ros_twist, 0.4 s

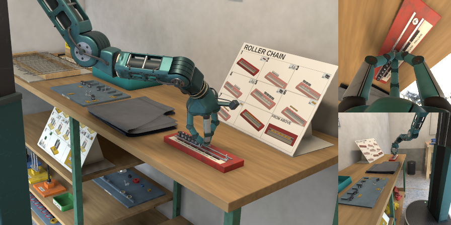R 266 -490 52, 13 -5 -99, -91 38 -14, 4, tips 0 -10 153, 9 5 152, -9 5 152. Base. Camera -835 -966 551, 83 45 -33, 49 -87 3

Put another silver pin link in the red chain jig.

twist: {linear: {x: -0.003, y: 0.003, z: -0.023}, angular: {x: -0.04, y: -0.06, z: 0.00}}
gripper: {position: 0.002}
thumb: {thumb_x: 0.000, thumb_y: 0.000, thumb_z: 0.000}
index: {index_x: 0.000, index_y: 0.000, index_z: 0.000}
middle: {middle_x: 0.000, middle_y: 0.000, middle_z: 0.000}
cmd_vel: {linear: {x: 0.000, y: 0.000}, angular: {z: 0.000}}
